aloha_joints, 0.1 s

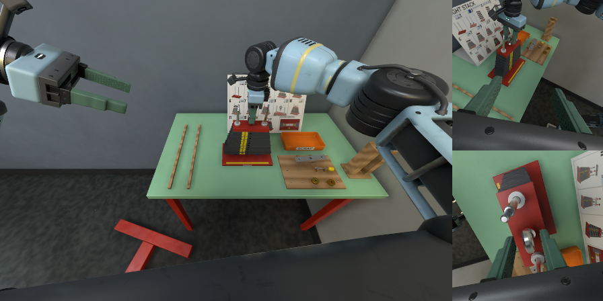R joints 118 18 -96 55 96 -89 139, 644 -167 232, 0 0 -100, 98 -21 0, 36. L joints 83 42 -21 108 -76 88 -20, 482 167 432, 17 -83 -54, -98 -20 -1, 74. Torso joints 439. Base. Head -7 49. Camera 173 -9 588, 66 -8 -75, -12 -99 0
[1.451, 0.727, -0.369, 1.894, -1.330, 1.529, -0.343, 0.67, 2.061, 0.313, -1.673, 0.956, 1.681, -1.557, 2.424, 0.33, 0.439, 0.000, 0.000, 0.000, -0.121, 0.850]

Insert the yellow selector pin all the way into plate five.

[1.450, 0.727, -0.369, 1.894, -1.330, 1.529, -0.343, 0.67, 2.070, 0.312, -1.668, 0.953, 1.684, -1.568, 2.423, 0.33, 0.439, 0.000, 0.000, 0.000, -0.121, 0.850]
